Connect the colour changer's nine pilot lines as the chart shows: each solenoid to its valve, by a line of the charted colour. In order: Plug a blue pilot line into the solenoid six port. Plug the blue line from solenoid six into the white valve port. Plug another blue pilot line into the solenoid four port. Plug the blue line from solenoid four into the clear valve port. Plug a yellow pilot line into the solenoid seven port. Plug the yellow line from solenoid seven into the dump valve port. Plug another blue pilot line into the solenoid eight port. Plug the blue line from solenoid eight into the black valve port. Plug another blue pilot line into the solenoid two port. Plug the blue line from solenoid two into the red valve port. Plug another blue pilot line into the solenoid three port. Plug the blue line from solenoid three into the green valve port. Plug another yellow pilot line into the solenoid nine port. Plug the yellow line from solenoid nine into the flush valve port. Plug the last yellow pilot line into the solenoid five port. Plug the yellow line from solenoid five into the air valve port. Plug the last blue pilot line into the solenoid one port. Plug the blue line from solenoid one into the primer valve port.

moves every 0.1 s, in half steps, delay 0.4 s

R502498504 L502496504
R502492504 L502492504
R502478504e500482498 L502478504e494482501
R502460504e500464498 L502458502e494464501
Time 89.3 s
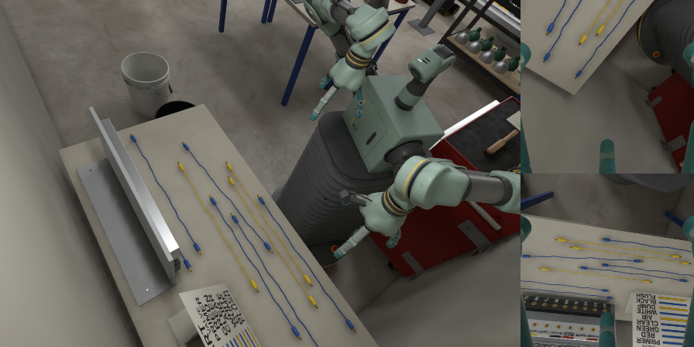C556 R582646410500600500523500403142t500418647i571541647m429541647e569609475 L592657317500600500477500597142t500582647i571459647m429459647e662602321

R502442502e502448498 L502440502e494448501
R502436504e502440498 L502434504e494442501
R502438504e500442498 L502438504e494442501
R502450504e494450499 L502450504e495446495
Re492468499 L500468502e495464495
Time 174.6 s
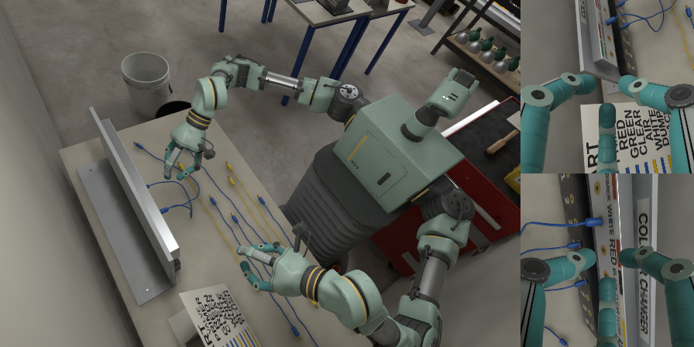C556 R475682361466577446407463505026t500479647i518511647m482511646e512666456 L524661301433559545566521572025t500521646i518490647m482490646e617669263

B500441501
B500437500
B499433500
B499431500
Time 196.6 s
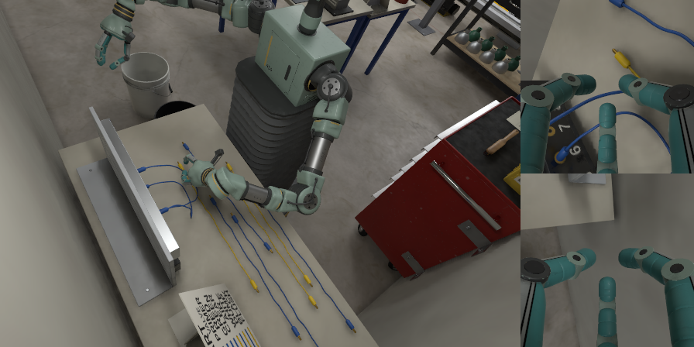C556 R408682459467577446407463504026t500479647i518511647m482511646e445666553 L482733397453564560588539526026t500521647i518489647m482490646e579710366

hold
hold
hold
L494502515
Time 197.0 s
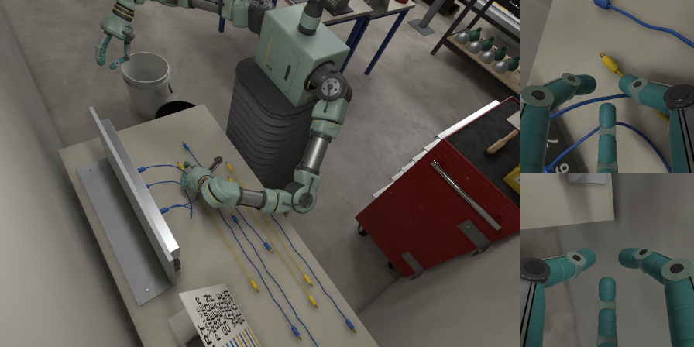C556 R408682459467577446407463504026t500479647i518511647m482511646e445666553 L482739398457563565589539522026t500521647i518489647m482490646e577713369

L484508530
L471520546
L464532551e460530537
L468542548
L473546540
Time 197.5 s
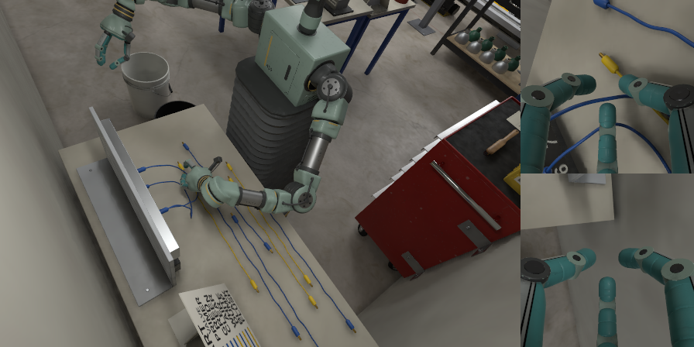C556 R408682459467577446407463504026t500479647i518511647m482511646e445666553 L481740400457563565590539522026t500521647i518489647m482490646e576714370

L483542528498500502500
L492534517
L497520508
hold
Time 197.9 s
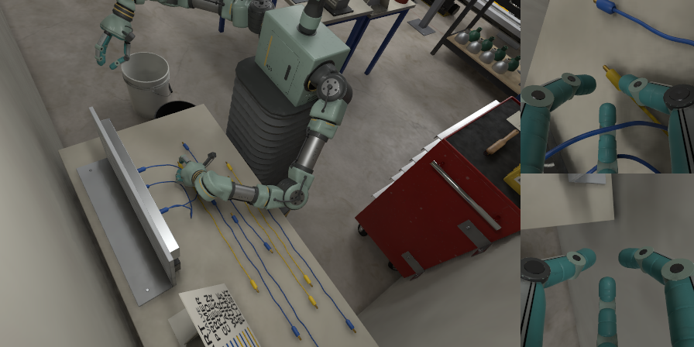C556 R408682459467577446407463504026t500479647i518511647m482511646e445666553 L476745406457563565590538522026t500521647i518489647m482490646e572717374

Lt500501500
L502504500
hold
Lt500503501
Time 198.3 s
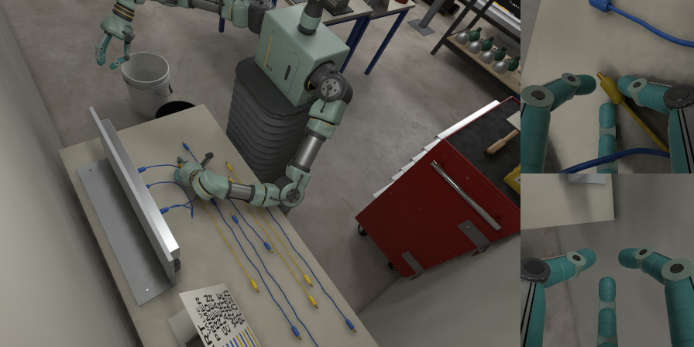C556 R408682459467577446407463504026t500479647i518511647m482511646e445666553 L474750409456563565589539522025t500520646i518489647m482490646e570720378

Lm499499501
hold
Lt500504502
L507496493
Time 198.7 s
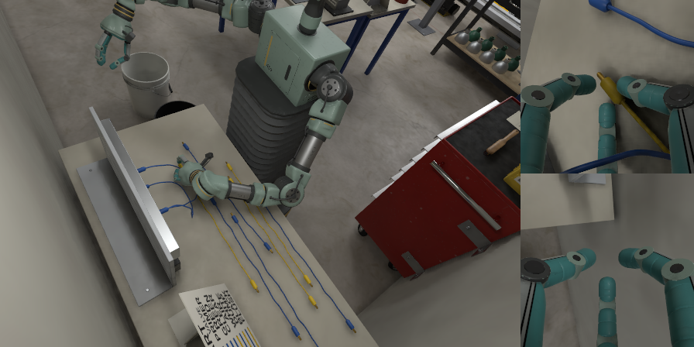C556 R408682459467577446407463504026t500479647i518511647m482511646e445666553 L474750409456563565589539522024t500519646i518489647m482490646e569721378

L514486482t500505502
L524472467m499500500
L533458456
L536450451t500499500
L533452456t500498499
